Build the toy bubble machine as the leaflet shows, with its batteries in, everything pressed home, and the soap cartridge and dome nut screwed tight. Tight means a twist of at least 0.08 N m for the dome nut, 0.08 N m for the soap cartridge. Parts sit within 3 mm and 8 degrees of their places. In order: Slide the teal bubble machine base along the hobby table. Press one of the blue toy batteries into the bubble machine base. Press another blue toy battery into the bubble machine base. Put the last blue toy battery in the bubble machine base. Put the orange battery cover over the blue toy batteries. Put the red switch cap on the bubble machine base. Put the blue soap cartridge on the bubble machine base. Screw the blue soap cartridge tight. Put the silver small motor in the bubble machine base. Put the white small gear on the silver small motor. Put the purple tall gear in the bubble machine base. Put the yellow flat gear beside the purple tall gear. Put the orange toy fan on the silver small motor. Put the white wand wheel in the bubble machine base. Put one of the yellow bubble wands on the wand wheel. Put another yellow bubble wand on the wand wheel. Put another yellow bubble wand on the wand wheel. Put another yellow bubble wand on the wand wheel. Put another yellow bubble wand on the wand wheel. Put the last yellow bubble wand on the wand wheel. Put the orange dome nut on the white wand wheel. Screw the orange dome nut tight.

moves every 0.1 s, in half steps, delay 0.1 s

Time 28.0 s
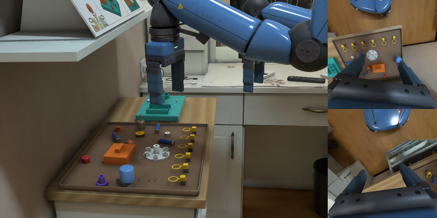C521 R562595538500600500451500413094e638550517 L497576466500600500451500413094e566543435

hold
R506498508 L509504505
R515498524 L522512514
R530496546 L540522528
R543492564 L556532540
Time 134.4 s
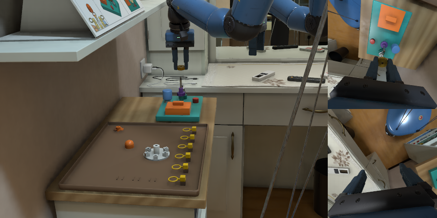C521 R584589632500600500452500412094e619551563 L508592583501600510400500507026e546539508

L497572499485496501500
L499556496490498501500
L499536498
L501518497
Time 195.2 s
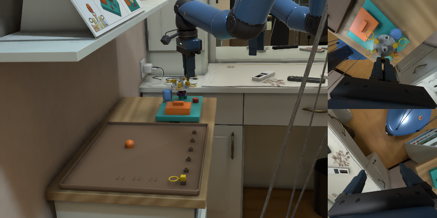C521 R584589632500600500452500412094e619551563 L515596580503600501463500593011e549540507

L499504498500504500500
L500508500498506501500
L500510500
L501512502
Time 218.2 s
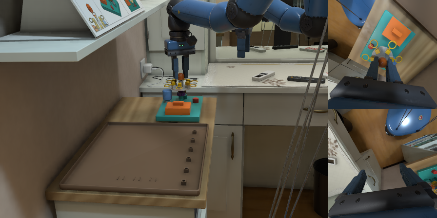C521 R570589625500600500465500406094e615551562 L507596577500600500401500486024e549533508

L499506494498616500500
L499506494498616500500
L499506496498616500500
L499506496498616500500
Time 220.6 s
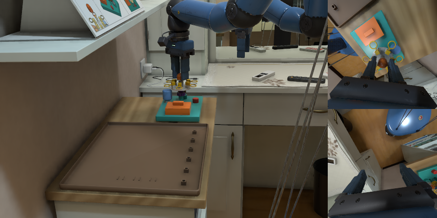C521 R570589625500600500465500406094e614551562 L507596576500600500420501560034e549533508

L500498500500384502500
L500500500500384500500
L500500498500382500500
L500500500500384500500
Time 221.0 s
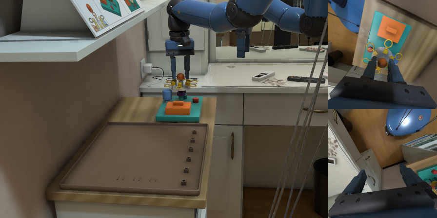C521 R570589625500600500465500406094e614551562 L507596576500600500401500487034e549533508

L500500500500384500500
L500500500500384500500
L500500500502382500500
L500500500502382500500
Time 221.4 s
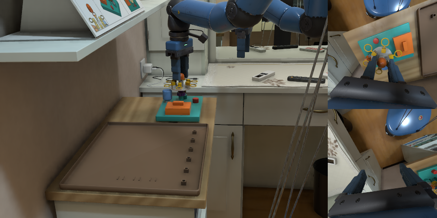C521 R570589625500600500465500406094e614551562 L507596576500600500458500409034e549533508

L502500498500384500500
L502500498500384500500
L500500500500382500500
L500500500500382500500
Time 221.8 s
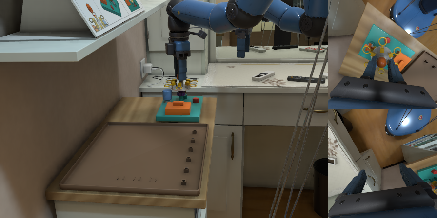C521 R570589625500600500465500406094e614551562 L507596576500600500533500406034e549533508

L500498500500384500500
L500498500500384500500
L500500500500384500500
L500500500500384502500
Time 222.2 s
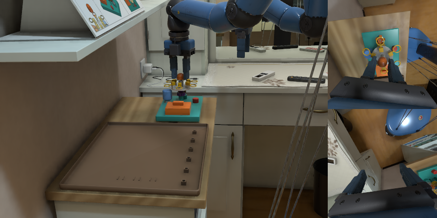C521 R570589625500600500465500406094e614551562 L507596576500600500594500467034e549533508

L500500500500390502497
L500500500500432500500
L500500500500476500500
hold
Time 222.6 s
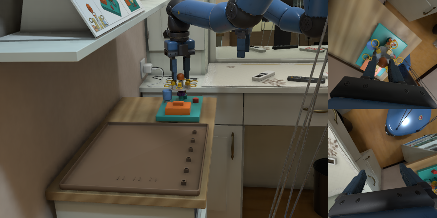C521 R570589625500600500465500406094e614551562 L507596576500600500596500530031e549533508

L500498500500502500497
hold
L500500500500500500497
hold
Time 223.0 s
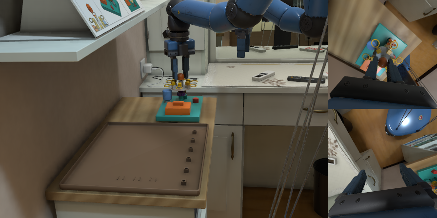C521 R570589625500600500465500406094e615551562 L507596576500600500596500529026e549533508

L500500498500500500497
hold
hold
hold
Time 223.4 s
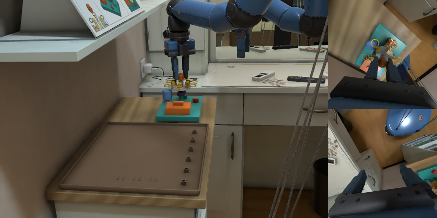C521 R570589625500600500465500406094e615551562 L507596576500600500596500529026e549533508

L498500498500550500500
L498502498500598500500
L498502498500616500500
L498502498500618500500
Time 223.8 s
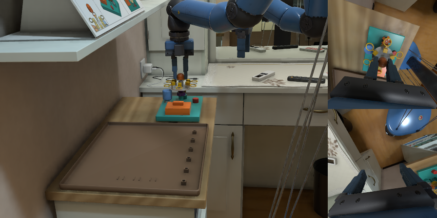C521 R570589625500600500465500406094e614551562 L507596576500600500598500483026e549533508

L498502498500618500500
L500502498500618500500
L500502498500618500500
L500502498498616500500
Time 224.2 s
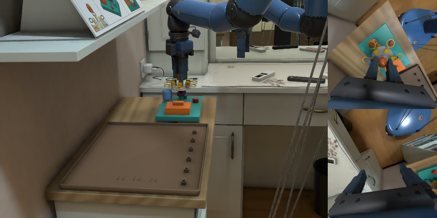C521 R570589625500600500465500406094e614551562 L507596576500600500548501412026e549533508

L500502498498616500500
L500502498500618500500
L500502498500618500500
L500502500498616500500
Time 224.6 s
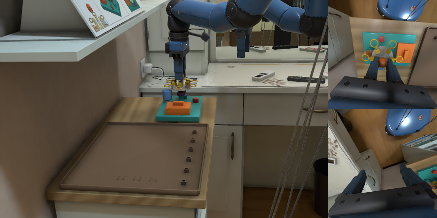C521 R570589625500600500465500406094e614551562 L507596577500600501452501412026e549533508

L502502498498616500500
L502502498500618500500
L500502498498618500500
L500502498498616500500
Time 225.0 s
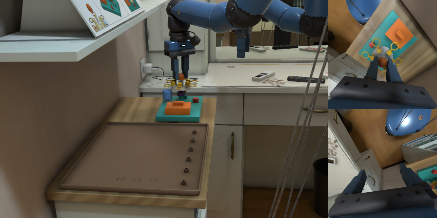C521 R570589625500600500465500406094e614551562 L507596577500600500402500482026e549533508

L500502498498616500500
L500502498500618500500
L500502498500618500500
L500502498498618500500
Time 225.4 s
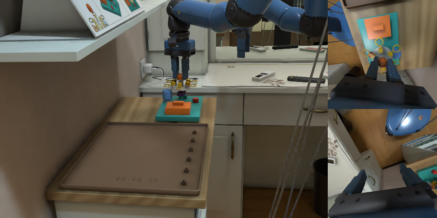C521 R570589625500600500465500406094e615551562 L508596577500600500424500565026e549533508

L500502498498618500500
L500502498500616500500
L499502496500616500500
L499502496500616500500
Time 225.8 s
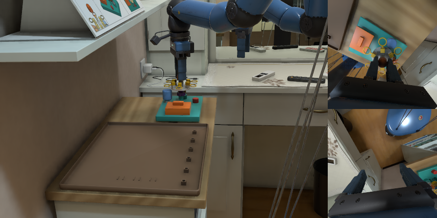C521 R570589625500600500465500406094e614551562 L508597576500600500491500600026e549532508

L499502496500618500500
L499500496500610500509
L499500496500568500500
hold
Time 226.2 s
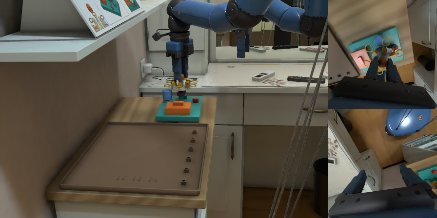C521 R570589625500600500465500406094e614551562 L507597576500600500569500573026e549533508

hold
L500500498500500500500
hold
L500498502500492500500
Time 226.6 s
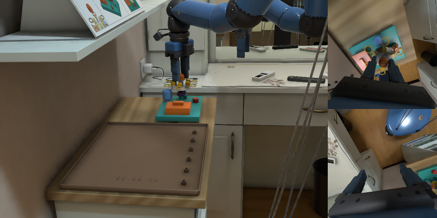C521 R570589625500600500465500406094e614551562 L507597575500600500570500571035e549533508

L500498502500450500500
L500498502500406500500
L500498502500386500500
L500498500500384500500
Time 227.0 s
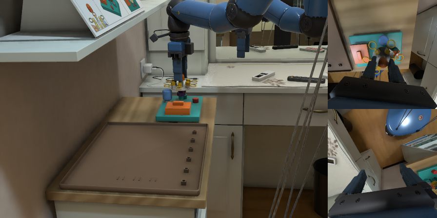C521 R570589625500600500465500406094e614551562 L507596576500600500529500596035e549533508

L500500500500384500500
L500500500500382500500
L500498500500382500500
L500498500500384500500
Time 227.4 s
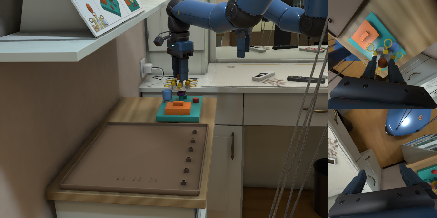C521 R570589625500600500465500406094e614551562 L507596576500600500444500583035e549533508

L500500500500384500500
L500500500500384500500
L500500500500382500500
L500500500500382500500
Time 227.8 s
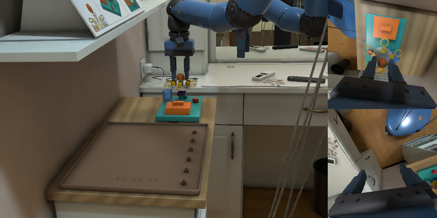C521 R570589625500600500465500406094e614551562 L507596576500600500400500498035e549533508

L500500500500384500500
L500498500500384500500
L500498500500382500500
L502498500500382500500
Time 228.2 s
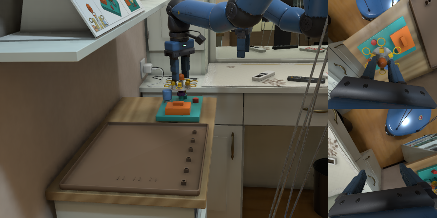C521 R570589625500600500465500406094e614551562 L507596576500600500439500421035e549533508

L502500500500384500500
L502500500500384500500
L500500500500384500500
L500500500500382500500
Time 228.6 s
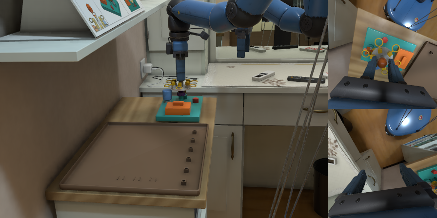C521 R570589625500600500465500406094e614551562 L507596576500600500522500403035e549532508

L500500500500382502500
L500500500500384502500
L500500500500384500500
L500498500502384500500
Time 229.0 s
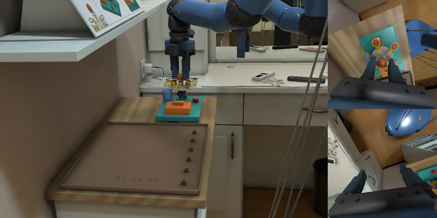C521 R570589625500600500465500406094e614551562 L507597576500600499590500456035e549532508

L500498500500382500500
L502500498500390500497
L500498500500432502500
hold
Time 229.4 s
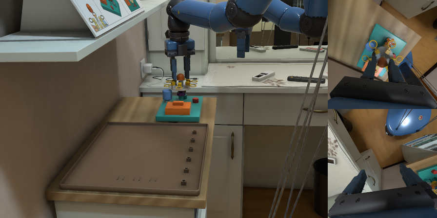C521 R570589625500600500465500406094e614551562 L507596576500600500596500528035e549533508

L500498500500498500500
L500500500500500500497
L500500500
L500500500500500500497
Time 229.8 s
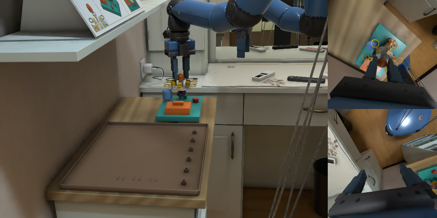C521 R570589625500600500465500406094e614551562 L507596576499600500596501529029e549533508

hold
L500500500500500500497
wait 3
L500500500500550500500
L500502500500600500500
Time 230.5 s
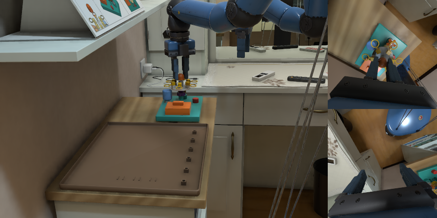C521 R570589625500600500465500406094e614551562 L507596576500600500596501529025e549533508

L500502500500616500500
L500502500500616500500
L500502500500616498500
L500502500500618498500
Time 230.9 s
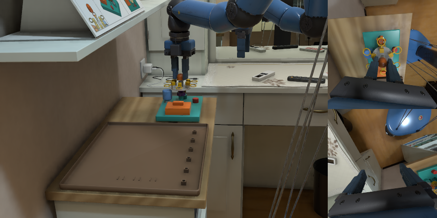C521 R570589625500600500465500406094e614551562 L507596576499600500581501442025e549532508

L502502500500618500500
L502502500500616500500
L502502500500616500500
L502502500500618500500
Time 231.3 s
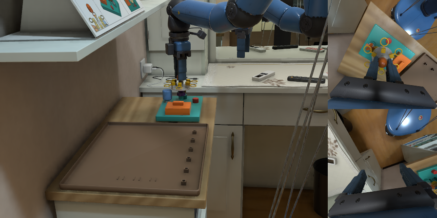C521 R570589625500600500465500406094e614551562 L507597576500600500517500401025e549533508

L502502500500618500500
L502502500498618500500
L502502500498616500500
L502502500500616498500
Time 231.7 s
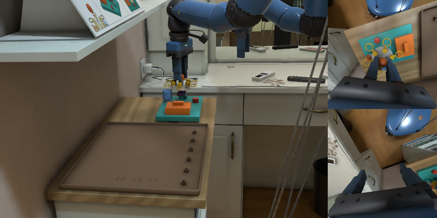C521 R570589625500600500465500406094e614551562 L507597577499600500426500433025e549533508

L502502500500618498500
L502502498500618500500
L502502498500616500500
L502502498498616500500
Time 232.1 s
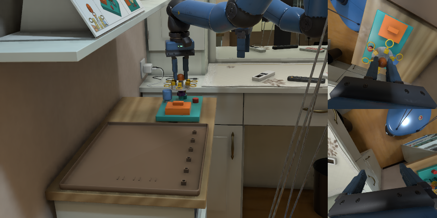C521 R570589625500600500465500406094e614551562 L507597577500600500400500504025e549533508

L502502498498618500500
L500502498500618500500
L500502498500616498500
L500502498500616500500
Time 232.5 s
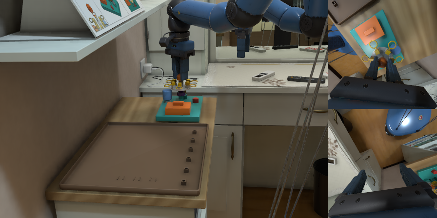C521 R570589625500600500465500406094e615551562 L507597576500600500450500586025e549532508

L500502498500618500500
L500502498498618500500
L500500498498616500500
L500500498500608500509
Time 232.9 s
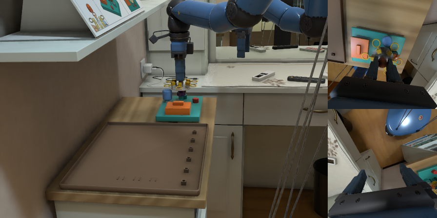C521 R570589625500600500465500406094e615551562 L507597576500600499535501594025e549532508

L500498498500568500500
L500498498500524500500
hold
hold
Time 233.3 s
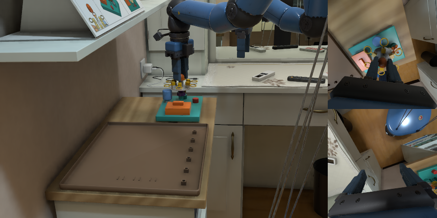C521 R570589625500600500465500406094e614551562 L507597576500600500570500571026e549533508

hold
L500500500500492500500
L500500502500456500500
L500498502500416500500
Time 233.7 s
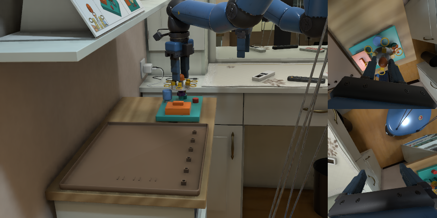C521 R570589625500600500465500406094e614551562 L507597576500600500565500576034e549533508

L500498500500398500500
L500500500500394500500
L502500500500392500500
L502498500500394500500
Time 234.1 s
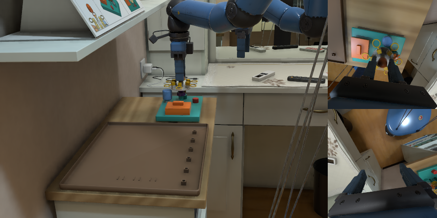C521 R570589625500600500465500406094e614551562 L507597576500600500504500600034e549533508

L500498498500394500500
L500500498500394500500
L500500500500394500500
L500500500500394500500
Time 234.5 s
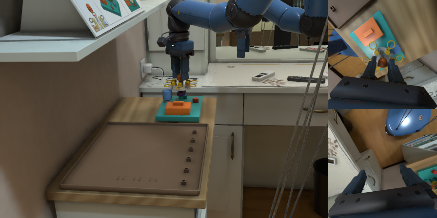C521 R570589625500600500465500406094e614551562 L507597576500600500424500565034e549533508

L500500500500394500500
L500500500500394500500
L500500500500394500500
L500500500500402500497
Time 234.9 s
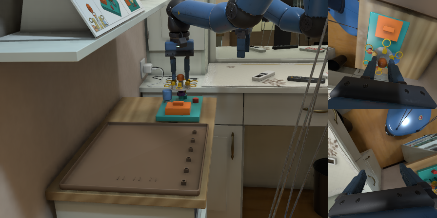C521 R570589625500600500465500406094e614551562 L507597576500600500400500499034e549533508

L502500500500438500500
hold
hold
L500498500500500500500
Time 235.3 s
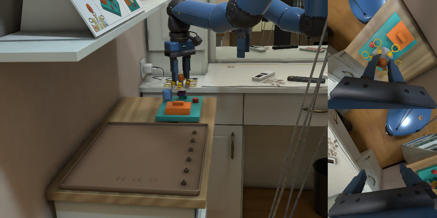C521 R570589625500600500465500406094e614551562 L507597576500600500411500454034e549533508

hold
L500498500500500500497
L500500500
L500500500500500500497
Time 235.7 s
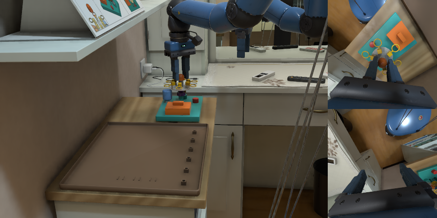C521 R570589625500600500465500406094e614551562 L507597576500600500411500453029e549533508

hold
L500500500500500500497
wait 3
L500500500500548500500
L500502500500596500500
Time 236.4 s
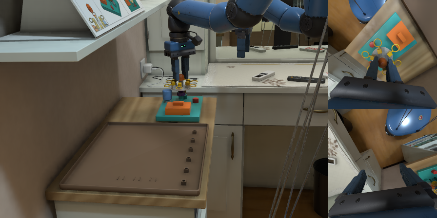C521 R570589625500600500465500406094e614551562 L507597576500600500411500453026e549533508

L498502500500612500500
L498502500500612500500
L498502500500612500500
L498502500500612500500
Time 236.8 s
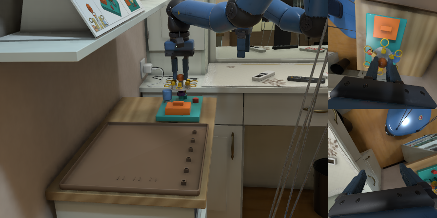C521 R570589625500600500465500406094e615551562 L507597576500600500408500539026e548532508

L500502500500612500500
L500502500500612500500
L500500500500612500500
L498500500500614500500
